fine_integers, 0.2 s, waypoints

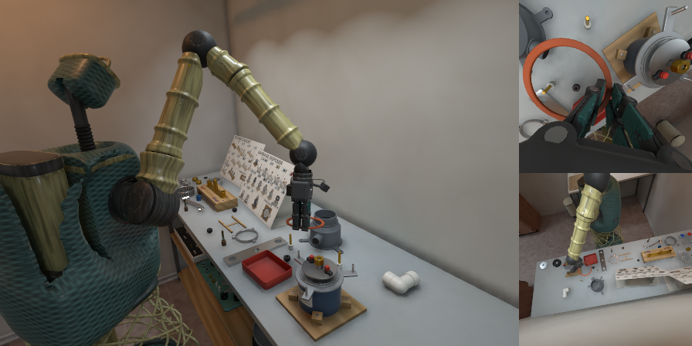R 339 -587 187, -20 -2 -98, -97 -15 20, 13. Base. Camera -473 -921 667, 82 48 -32, 49 -87 -7
33870,-58732,18715,22641,-19510,-1996,1325,0,0,0

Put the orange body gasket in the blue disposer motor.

29316,-61912,19749,21419,-20501,-2429,0,-4,4,-1
